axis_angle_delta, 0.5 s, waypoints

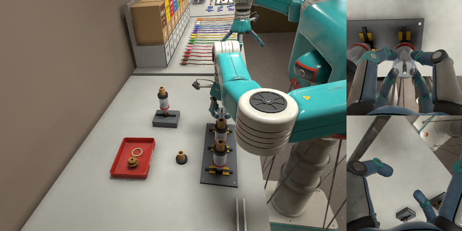R 323 -235 190, 0 0 -100, 4 100 0, 48, tips 0 -31 111, 97 0 108, 0 31 111, -95 0 110. L 396 107 100, 0 0 -100, 66 -75 0, 32, tips 0 23 122, 23 0 122, 0 -22 123, -23 0 122. Base. Camera 425 689 564, 19 -76 -63, -98 -16 -10

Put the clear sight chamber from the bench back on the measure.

right gripper: 4.8; thumb: 0.0 -0.1 0.0; index: 0.0 0.0 0.0; middle: 0.0 0.0 0.0; ring: -0.2 0.0 -0.2
left position: 0.0 -0.1 -0.6; gripper: 1.7; thumb: 0.0 -0.7 -0.3; index: -1.0 0.2 -0.4; middle: -0.1 1.0 -0.4; ring: 1.0 0.2 -0.4
base: 0.0 0.0 0.0
